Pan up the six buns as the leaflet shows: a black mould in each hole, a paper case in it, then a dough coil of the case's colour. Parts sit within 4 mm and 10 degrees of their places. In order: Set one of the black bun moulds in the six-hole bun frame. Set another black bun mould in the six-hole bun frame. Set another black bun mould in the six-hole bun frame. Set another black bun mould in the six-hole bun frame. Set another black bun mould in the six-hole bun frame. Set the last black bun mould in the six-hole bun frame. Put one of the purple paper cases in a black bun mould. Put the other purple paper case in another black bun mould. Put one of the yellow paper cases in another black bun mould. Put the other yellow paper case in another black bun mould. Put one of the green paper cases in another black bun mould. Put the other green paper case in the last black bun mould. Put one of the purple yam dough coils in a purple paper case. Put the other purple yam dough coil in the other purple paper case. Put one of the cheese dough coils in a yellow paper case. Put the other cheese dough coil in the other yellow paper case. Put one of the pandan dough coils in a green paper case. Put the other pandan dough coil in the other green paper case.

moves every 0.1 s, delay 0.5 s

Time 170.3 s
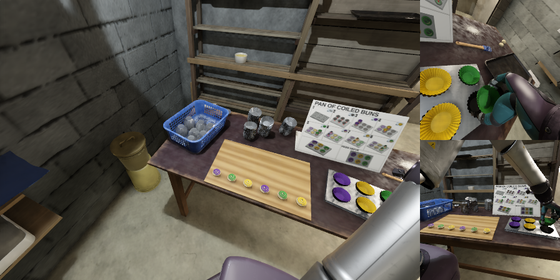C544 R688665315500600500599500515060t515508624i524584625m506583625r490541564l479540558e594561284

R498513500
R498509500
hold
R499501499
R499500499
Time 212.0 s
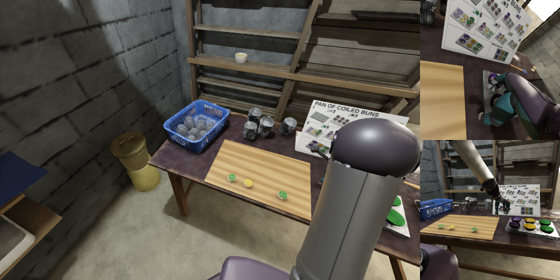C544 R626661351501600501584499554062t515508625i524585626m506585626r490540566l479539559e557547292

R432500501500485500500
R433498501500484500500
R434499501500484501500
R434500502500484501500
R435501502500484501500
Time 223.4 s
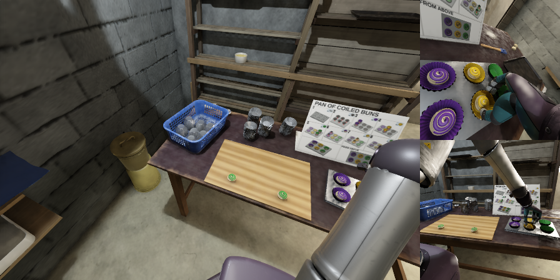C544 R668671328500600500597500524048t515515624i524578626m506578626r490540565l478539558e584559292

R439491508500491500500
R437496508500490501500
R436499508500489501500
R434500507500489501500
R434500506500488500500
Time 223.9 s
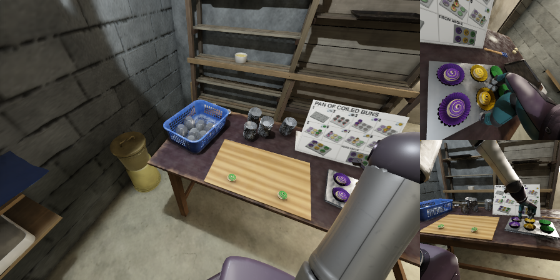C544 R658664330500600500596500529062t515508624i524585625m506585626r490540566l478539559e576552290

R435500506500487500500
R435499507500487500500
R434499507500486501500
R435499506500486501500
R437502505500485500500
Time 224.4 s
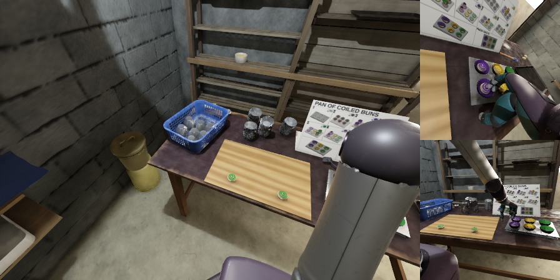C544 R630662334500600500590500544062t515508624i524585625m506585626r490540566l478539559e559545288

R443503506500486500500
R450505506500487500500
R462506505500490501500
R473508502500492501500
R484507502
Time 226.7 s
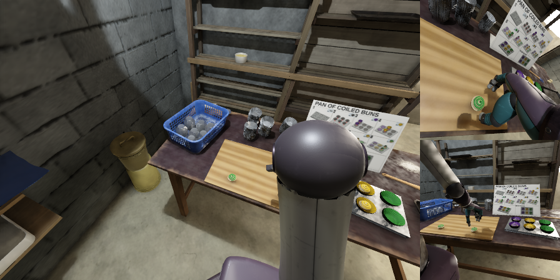C544 R582666340500600500567500574062t515508624i524585625m506585626r490540566l478539559e530541283

R499517498
R500510498
hold
hold
hold
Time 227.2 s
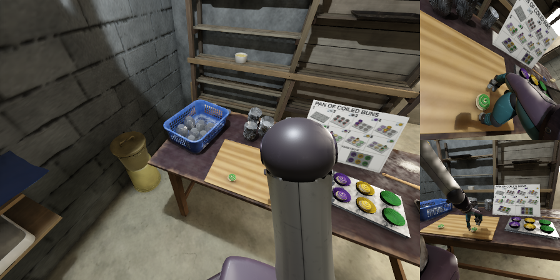C544 R581675340500600500567500574062t515508624i524585625m506585626r490540566l478539559e528548293

R500499499
Rt500508500i500494500m500494500
Rt500514500i500488500m500488500
Rt500513500i500488500m500488500
Rt500510500i500488500m500487500
Rt500502500i500495500m500495500
Ri499499499m500499498r500500499
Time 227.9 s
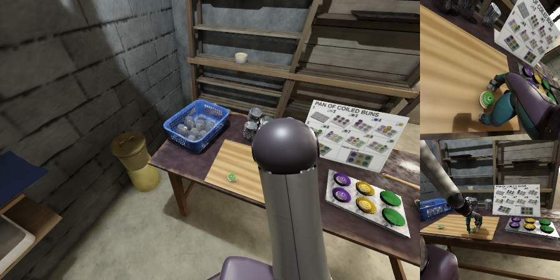C544 R581678340500600500567500574061t515508624i524585625m506585626r490540566l478539559e527550296

Rm500501498r500500498l501501498
Rt501504499r500500497
Rt501506499i500497500m500497500r500500497l501500497
hold
hold
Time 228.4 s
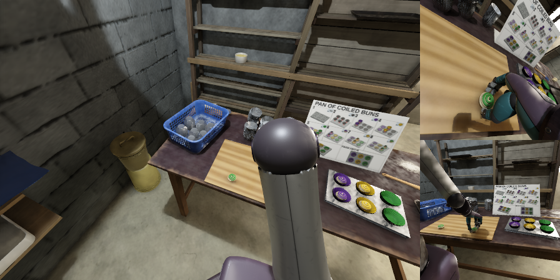C544 R581678340500600500567500574038t515519625i524572626m506572626r490540566l478539559e527550296

Rt500504500r500501499l500501499
R501498499
R501492499
R502484498
R506473498500501500500
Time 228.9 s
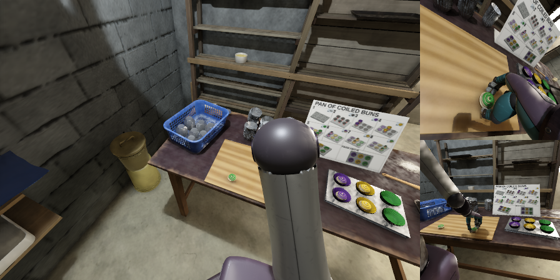C544 R581678340500600500567500574038t515520624i524573626m506573625r490540562l479539556e527550296

R512466498500503500500
R525465498500506500500
R538470498500510500500
R552478498500512500500
R561485497500514500500
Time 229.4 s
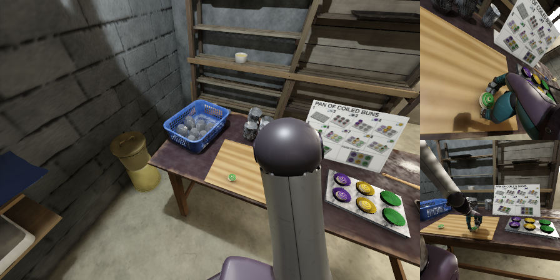C544 R581675340500600500567500574038t515519625i524572626m506572625r490541561l479540555e528546291

R568492495500514500500
R570496495500514500500
R570499495500514500500
R568500497500513500500t499506499r499501499
R568500497501512500500
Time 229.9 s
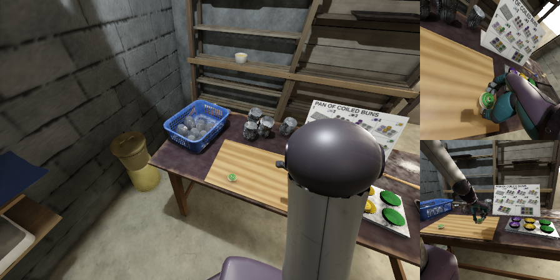C544 R593663340500600500574500567038t515519625i524572626m506572625r490541561l479540555e536541283

R569500497501511499500
R569500496501511499500
R567501496500510499500
R566500496500509500500
R566500496500509500500
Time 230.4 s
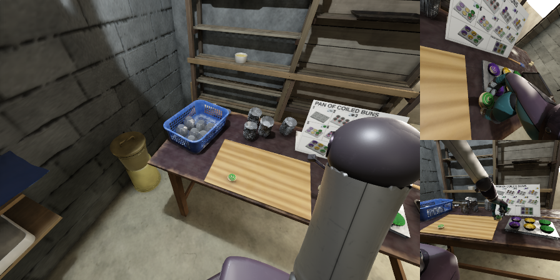C544 R626661339499600500588501548038t515519625i524572626m506572625r490541561l479540555e557544288

R567500496500508500500e544524500
R566501496500508499500e544527499
R566501497501507499500e543530499
R565501498501507499500t501505499e541533500
R562502499501506499500
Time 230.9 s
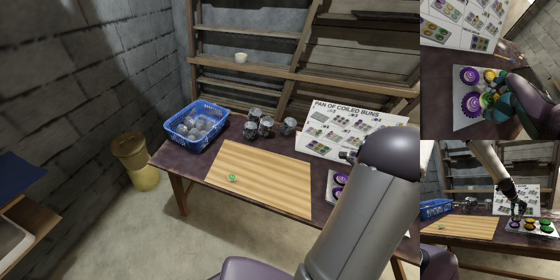C544 R656661337499600500594501534038t514519625i524572626m506572625r490541561l479540555e576552290

R556504498500505499500
R544506497500504500500
R531506497500503500500
R517505498
R507504500501501499500
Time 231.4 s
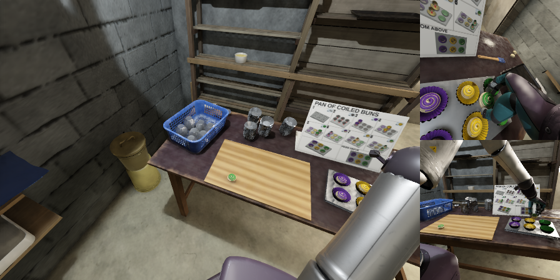C544 R682662337499600500597501524038t514519624i524572626m506572625r490541561l479540555e591563290

hold
hold
hold
hold
hold
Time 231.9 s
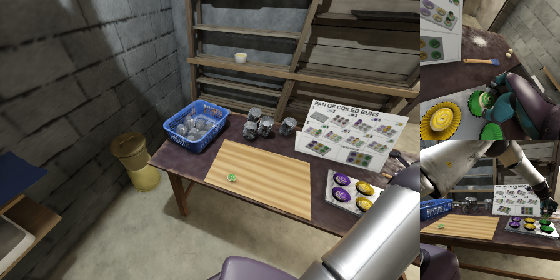C544 R700665336499600500598501518038t515519624i524572626m506572625r490541561l479540555e603576290

hold
R498498500
hold
hold
R498499499
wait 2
R499504499
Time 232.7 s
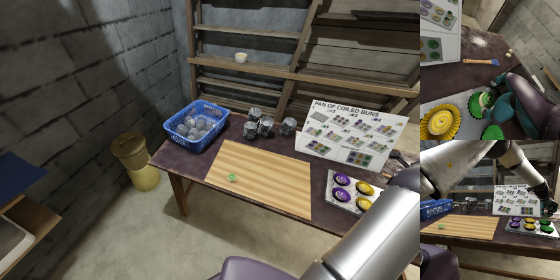C544 R701666336500600500598500518038t515519624i524572626m506572625r490541561l479540555e603577290

R499510499
R499516498
R499517498
R499515498
R499511499
R499507499
hold
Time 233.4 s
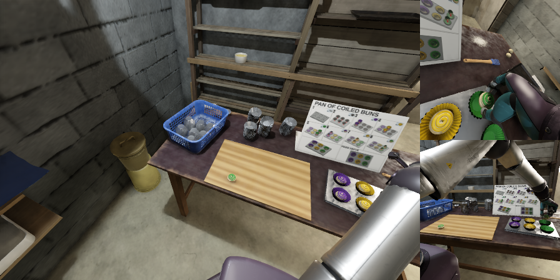C544 R701668336500600500598500518038t515519624i524572626m506572625r490541561l479540555e604578290

hold
hold
R500498500t501504500i500498500m500499500
R500496500t500501500i500499500
R499493500t500499500i500501500m500501500
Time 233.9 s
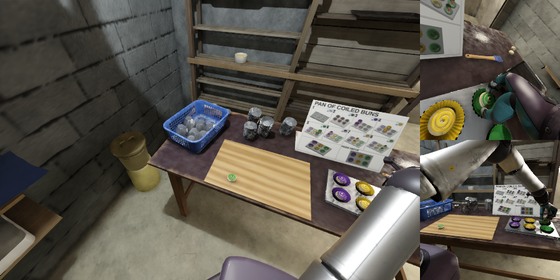C544 R701674336500600500598500518038t515519624i524572626m506572625r490541561l479540555e604580291

R498491499t500498500i500502500m500502500
hold
hold
Rt500501500i500501500r500500502l500500502
Rl500499503
Rr500500502
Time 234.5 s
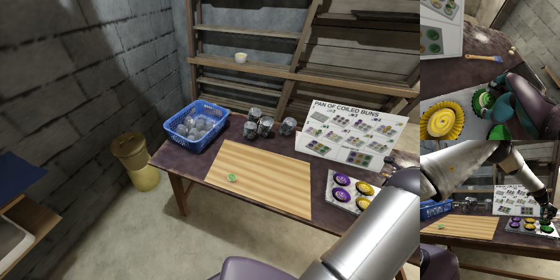C544 R701673336500600500598500518040t515518624i524573626m506573626r490541561l479540555e604580291

Rt500506500i499493500m500494500r500499504l501499503
R497502501
R495506502t500505500
R495508502t500503499i500497499m500498499
R497507501t500502500i500500499
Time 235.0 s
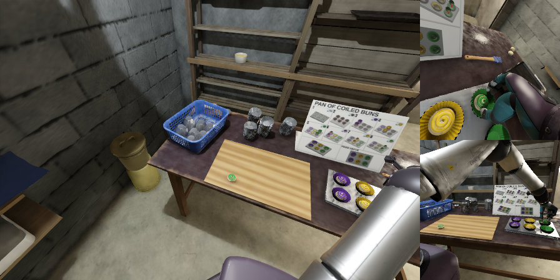C544 R701672336500600500598500518041t515518624i524575626m506574626r490541563l478539558e604579291

R499504499i500501500
R500502498
R500500497
R500500497m500500501
hold
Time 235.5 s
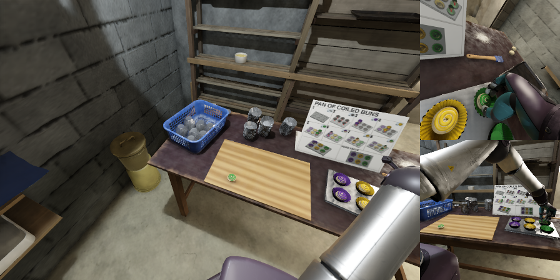C544 R700674336500600500598500518027t515525624i523567625m506568625r490540566l479539560e604580292

hold
hold
R500494500t500495500i500505500m500505500
R500489500t500494500m500506500
R500489500
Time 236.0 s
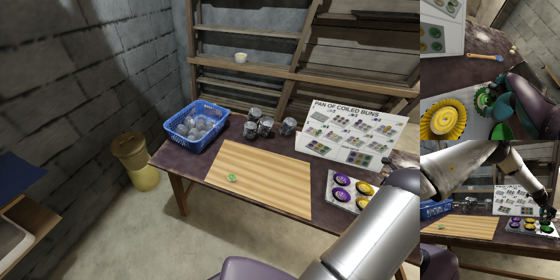C544 R700674336500600500598500518028t515525625i523569626m506569626r490540566l479539560e604580292

Rt500499500m500501500
hold
hold
R497491499t500489500i500511500m500511500
R493484499500499500500t500488500i500512500
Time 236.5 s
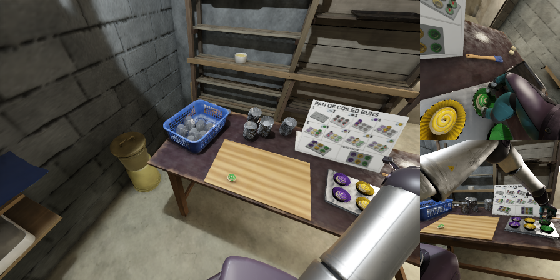C544 R700673336500600500598500518038t515520625i523573626m506574626r490540566l479539560e604580292

R481477501500498500500
R467475503500497500500
R452478507500495500500
R441485509500493500500
R434492510499492500500
R432496509500492500500
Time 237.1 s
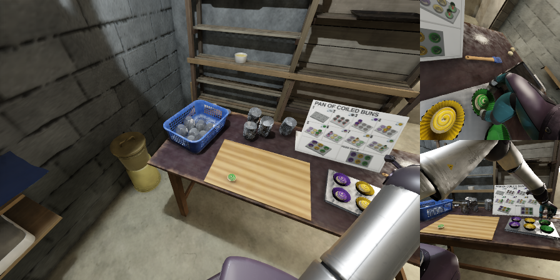C544 R699669336500600500598500518058t515511625i523584626m507584626r490540566l479539560e602575291

R432497509500491500500
R433498508500491500500
R433499510500490500500
R433501511500490501500
R432501512500489501500
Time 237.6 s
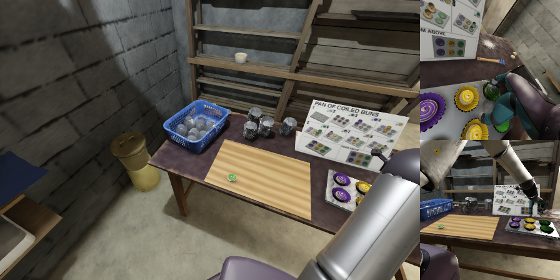C544 R679662339500600500597500526062t515508625i523585626m507585626r490540566l479539560e589562291

R432500511499489501500
R433500511499488500500
R434500510500488500500
R434501510500487500500
R433501509500487501500
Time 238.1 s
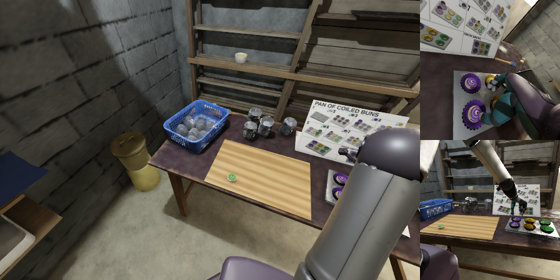C544 R647662344500600501591499541062t515508625i523585626m507585626r490540566l479539560e568550292

R433501509500486501500
R433499510500485500500
R434497510500485500500
R434496511500484500500
R434497511500484501500
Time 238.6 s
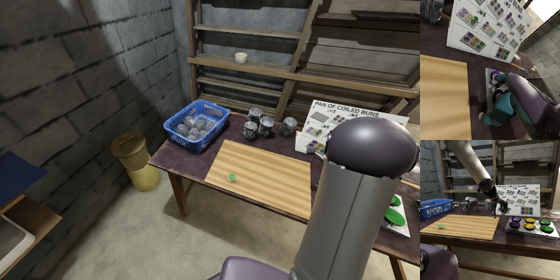C544 R618662350501600500582499557062t515508625i523585626m507585626r490540566l479539560e550545291

R434498510500484501500
R433498510500484501500
R432499508500483500500
R433499508500483500500
R435500508500483500500
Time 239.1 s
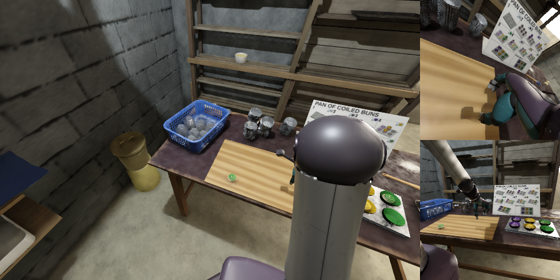C544 R588661355501600500567499574062t515508625i523585626m507585626r490540566l479539560e536542286

R435501510500484501500
R435503511500484501500
R438504510500485501500
R444505507500487500500
R456507505500490500500
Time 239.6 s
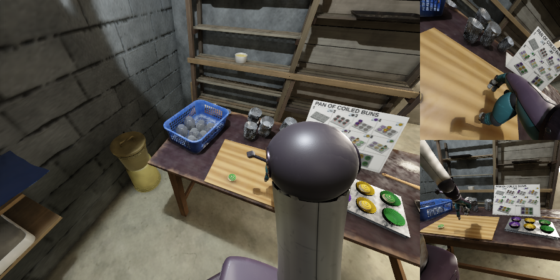C544 R559661359501600500546500589062t515508625i523585626m507585626r490540566l479539560e525542281

R467508502500492500500
R480508501
R489505500
R496503499
hold
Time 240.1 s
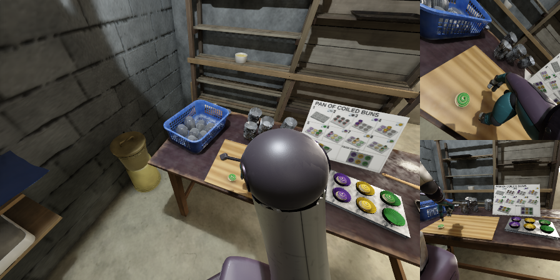C544 R534662364500600500527500596062t515508625i523585626m507585626r490540566l479539560e518543281

hold
hold
hold
hold
R502499499
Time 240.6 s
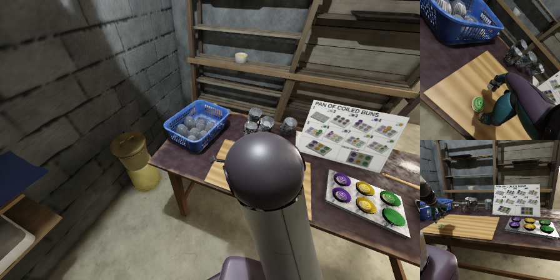C544 R525666365501600500520500598062t515508625i523585626m507585626r490540566l479539560e514545282

R502499498
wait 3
R501508499
R502516499
R502524498
R502526498
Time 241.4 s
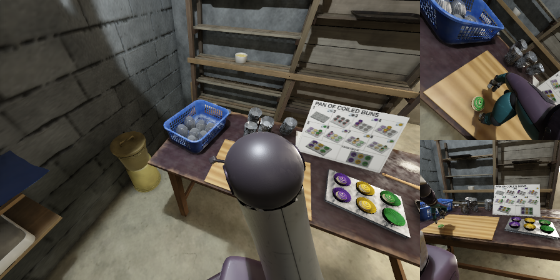C544 R525666364500600500520500598062t515508625i523585626m507585626r490540566l479539560e514545282

R501523498
R501517499
hold
R501503499
hold
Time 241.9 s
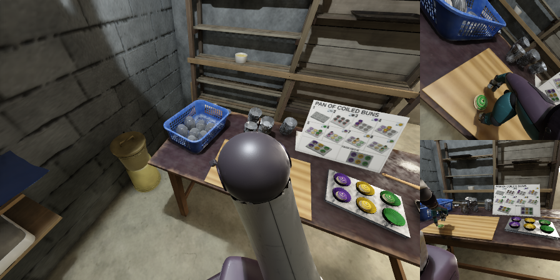C544 R525673364500600500520500598062t515508625i523585626m507585626r490540566l479539560e511549287

hold
Rt500512500i500489500m500488500
hold
Rt500511500i500489500m500487500
Rt500510500i500487500m500492500
Rt500503500i500495500m500494499
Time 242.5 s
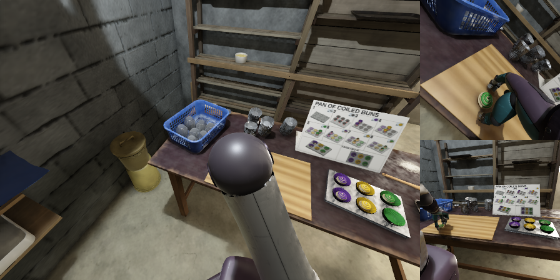C544 R525678364500600500520500598062t515508625i523585626m507585626r490540566l479539560e508553290

Rt500503499i500499499m500498498r500500499l500500499
Rt501504499r500500497l500500498
Rt501505499m500499499l500500497
Rr500500497
Rr500501498l501501498
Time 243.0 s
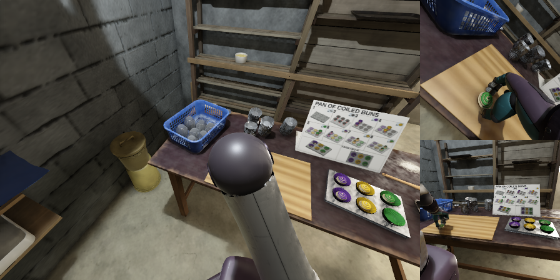C544 R525677364500600500520500598037t515519625i524572626m507570626r490540566l479539560e508553290

hold
hold
R500491499
R501482499
R504471498501501501500
R511465495500503500500
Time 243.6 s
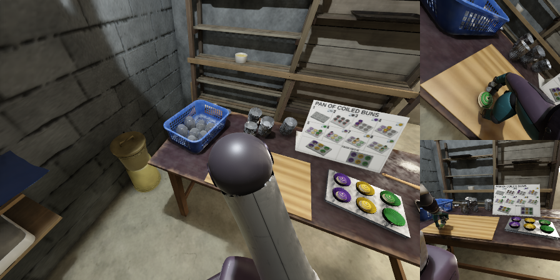C544 R525678364500600500520500598038t515519625i524573625m507571625r490541562l479540556e508553290

R525467491500506500500
R538473487500509500500
R552484484500512500500
R560491483500514500500
R564497481500516500500
R564500480500517500500
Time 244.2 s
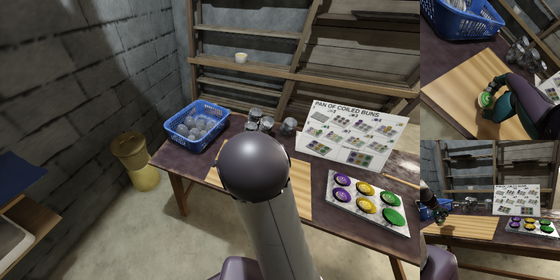C544 R527669364500600500522500598038t515519625i524573625m507571625r490541562l479540556e513547284

R564499480500518500500
R565498480500518500500
R567498479500518500500
R568499478500517500500
R568499478500517500500
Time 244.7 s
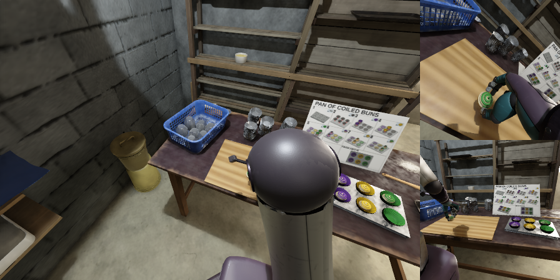C544 R548662358500600500539500592038t515519625i524573625m507571625r490541562l479540556e521542280

R568498479500517499500
R568499479500517499500
R568501478500517499500
R567501477500517500500
R565500477500517500500
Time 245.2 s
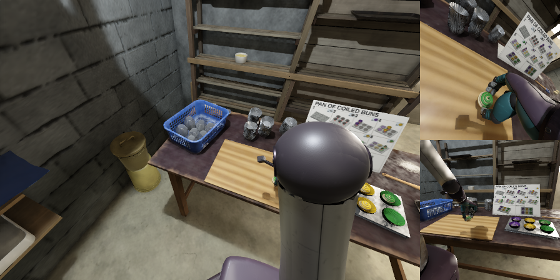C544 R577662349499600500562500579038t515519625i524573625m507571625r490541562l479540556e531541282

R564498477500516500500
R564498478500515500500e537506502
R565498478500514500500e540507500
R566499479500514499500e542509500
R566500480500513499500e541511501
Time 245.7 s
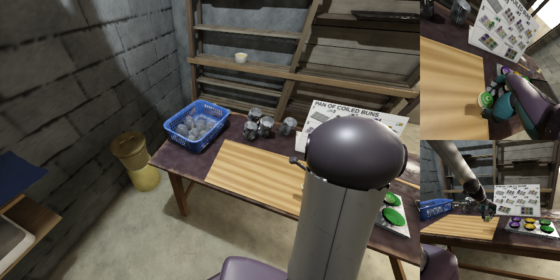C544 R609662339500600500582500558038t515519625i524573625m507571625r490541562l479540556e547542286

R565501481500513499500
R566502480500512500500
R566502480500511500500
R567501478501510500500
R565500478501510499500
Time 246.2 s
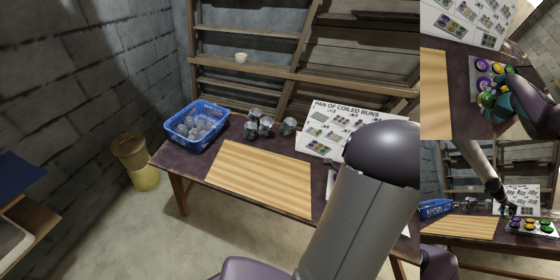C544 R635662331499600500592501540038t515519625i524573625m507571625r490541562l479540556e560544287

R562501479500509499500
R556503483500508499500
R545505487500506500500
R532505490500504499500
R518505494
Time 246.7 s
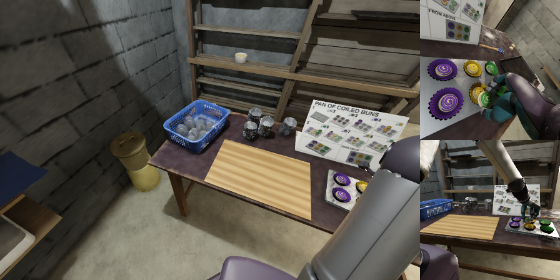C544 R664663323499600500597501523038t515519625i524573625m507571625r490541562l479540556e579551285

R508504496
R503502498
hold
hold
R499499499501501500500
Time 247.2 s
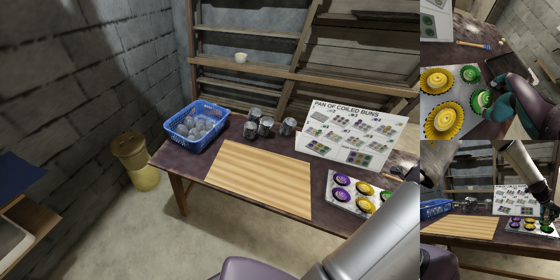C544 R687665315499600500599501512038t515519625i524573625m507571625r490541562l479540556e594560283

hold
hold
R499499500500500500500
hold
R499501500
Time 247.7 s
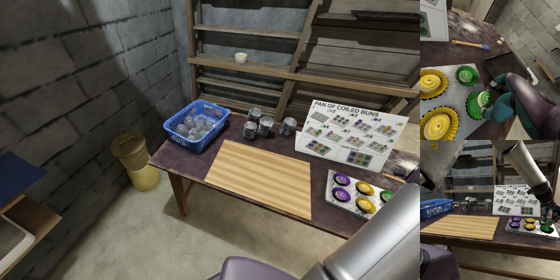C544 R689666315500600500599500511038t515519625i524573625m507571625r490541562l479540556e596562283

R498506500
R498511500
R498515500
R499515499
R499513499
R499509499
